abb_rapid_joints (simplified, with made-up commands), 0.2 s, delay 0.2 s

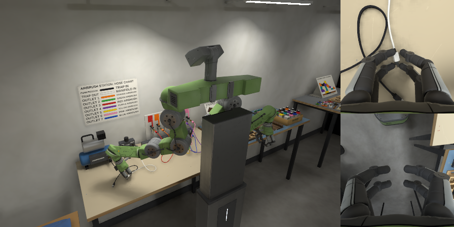R joints 102 -41 86 73 108 161 11, 17 -511 195, 0 0 -100, 100 -8 0, 25, tips 18 -21 131, 18 21 130, -18 21 131, -18 -21 131. L joints 43 -15 74 23 52 -111 6, 405 404 21, 8 -30 -95, -97 -24 0, 8, tips 18 12 147, 18 -12 147, -18 -12 146, -18 12 146. Torso joints 832. Base. Camera -776 668 982, 81 -43 -39, -48 -88 -3
T_ROB_R: MoveAbsJ [101.6,-41.3,86.2,72.5,108.1,161.4,11.0], v10, fine, tool0;
T_ROB_R: g_MoveTo 25.3;
T_ROB_R: Set_thumb [18.3,-20.6,130.7];
T_ROB_R: Set_index [18.4,20.7,130.4];
T_ROB_R: Set_middle [-18.4,20.9,130.8];
T_ROB_R: Set_ring [-18.4,-20.7,130.7];
T_ROB_L: MoveAbsJ [42.7,-15.0,73.6,23.3,51.8,-110.6,5.8], v10, fine, tool0;
T_ROB_L: g_MoveTo 7.9;
T_ROB_L: Set_thumb [18.3,12.3,146.8];
T_ROB_L: Set_index [18.4,-11.6,146.7];
T_ROB_L: Set_middle [-18.4,-12.2,146.5];
T_ROB_L: Set_ring [-18.4,12.0,146.4];
Set_torso [832.0];
Set_base [0.0,0.0,0.0];

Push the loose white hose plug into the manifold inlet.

T_ROB_R: g_MoveTo 25.1;
T_ROB_R: Set_thumb [18.4,-20.9,130.5];
T_ROB_R: Set_index [18.4,21.4,130.3];
T_ROB_R: Set_middle [-18.4,20.9,130.9];
T_ROB_R: Set_ring [-18.4,-21.3,130.3];
T_ROB_L: MoveAbsJ [42.7,-15.1,73.8,23.3,51.8,-110.7,5.9], v10, fine, tool0;
T_ROB_L: g_MoveTo 8.4;
T_ROB_L: Set_thumb [18.3,12.5,146.9];
T_ROB_L: Set_index [18.4,-11.9,146.8];
T_ROB_L: Set_middle [-18.4,-11.4,145.8];
T_ROB_L: Set_ring [-18.4,11.6,146.8];
Set_base [0.0,0.1,0.0];
